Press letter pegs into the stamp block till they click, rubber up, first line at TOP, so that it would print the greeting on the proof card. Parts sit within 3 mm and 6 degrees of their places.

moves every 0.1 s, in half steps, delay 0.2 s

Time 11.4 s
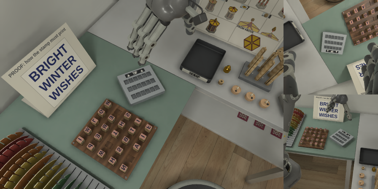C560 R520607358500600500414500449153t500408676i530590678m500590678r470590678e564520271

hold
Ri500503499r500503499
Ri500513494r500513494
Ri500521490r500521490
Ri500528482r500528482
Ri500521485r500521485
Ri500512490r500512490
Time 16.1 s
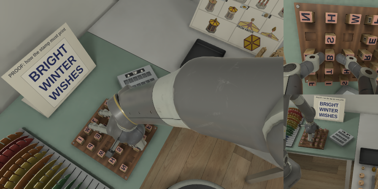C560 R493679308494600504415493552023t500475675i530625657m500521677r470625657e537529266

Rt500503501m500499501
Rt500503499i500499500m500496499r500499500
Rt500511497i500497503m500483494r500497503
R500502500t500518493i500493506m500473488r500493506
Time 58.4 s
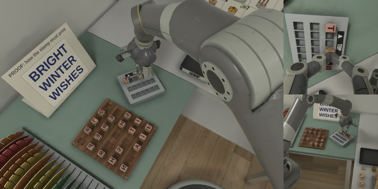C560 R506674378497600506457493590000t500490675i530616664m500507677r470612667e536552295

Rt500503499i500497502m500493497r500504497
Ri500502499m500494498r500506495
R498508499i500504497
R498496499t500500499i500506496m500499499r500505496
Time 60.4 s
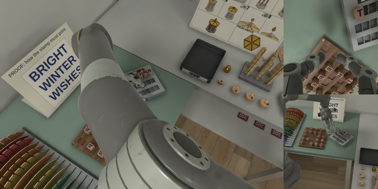C560 R475670342507600499599493488025t500475676i530625657m500523678r470625657e505563258

R475514473500548500500
R489514486500524500500
R497514496
R500510500
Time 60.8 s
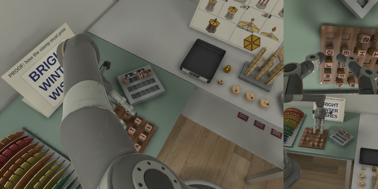C560 R469672335506600497585493449025t500475676i530625657m500523678r470625657e501568252

hold
hold
R503512499
R503526499
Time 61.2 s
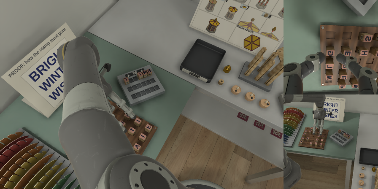C560 R469674335506600497585493449025t500475676i530625657m500523678r470625657e500568253

R503526499
R500518500
R501512498
R500508500t500504500m500496500
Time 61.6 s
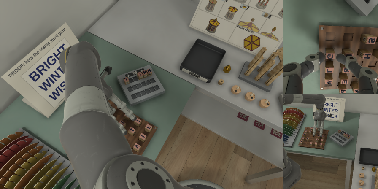C560 R469679335506600497586493449025t500475676i530625657m500523678r470625657e499571253

Rt500506498i500498502m500492497r500498501
Rt500514495i500494505m500480492r500495504
Rt500516494i500493506m500477490r500493506
R500498500t500513495i500492506m500481493r500492506
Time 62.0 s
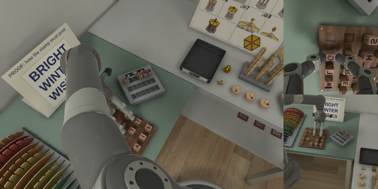C560 R469680335506600497586493449018t500478675i530623658m500519677r470622659e499571253

R500490500t500514495i500492506m500480492r500492506
R502478501i500492506r500492506
R503458499t500513495i500492505r500492505
R502444501498498499500i500492505m500481493r500492505
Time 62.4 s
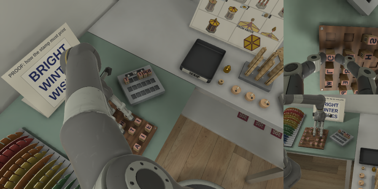C560 R469677335506600497586493449016t500479675i530613666m500518677r470613666e500570253

R505448507498486499500t500512496i500492505m500482493r500492505
R514464518500470500500i500492505r500492505e512478508
R525480535500442500500i500492505r500492505
R537492547500416500500t500511496i500492504m500483494r500492504
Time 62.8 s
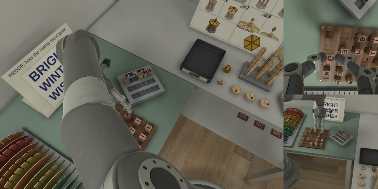C560 R471667337506600497591493459017t500479675i530604672m500518677r470604672e502564253

R543498554500404500500i500494503m500484494
R545498555500400500500t500510496
R545498555500398500500i500497501m500485494r500497501
R545500555500400500500
